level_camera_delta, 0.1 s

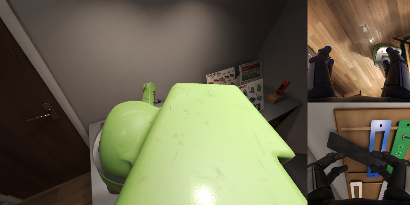R -33 706 692, 0 100 -2, 27 -2 -96, 54, tips 18 -35 134, 18 35 135, -18 35 135, -18 -35 135. L -469 619 -594, 0 100 0, 9 0 100, 126, tips 18 74 147, 18 -74 147, -18 -74 147, -18 74 147. Base. Head -85 40. Camera 780, 0 64 77, 100 0 0

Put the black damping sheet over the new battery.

R501510515502501500501i500500500m500500500r500500500 L500500500500500500500 B500500500
